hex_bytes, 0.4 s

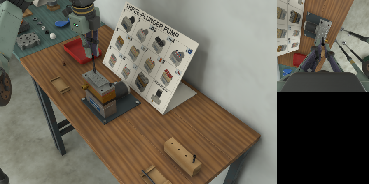R -164 558 784, 1 100 0, -54 0 -84, 9. Base. Camera 826, -1 69 72, 100 1 0

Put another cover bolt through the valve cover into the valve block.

5EA7CE85E7FE7FC7BBF27800800800
